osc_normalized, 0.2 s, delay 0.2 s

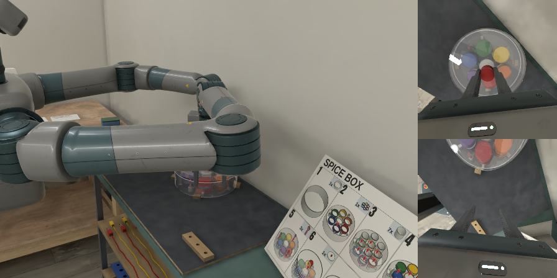R 553 -208 131, 0 0 -100, 79 -62 0, 70. L 666 -9 103, 0 0 -100, 77 -64 0, 36. Base. Camera 5 -1057 646, 50 79 -35, 85 -53 2

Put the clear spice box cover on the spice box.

[0.001, 0.006, -0.001, 0.000, 0.000, 0.000, -0.09, -0.004, 0.009, -0.002, 0.000, 0.000, 0.000, 0.63, 0.000, 0.000, 0.000]
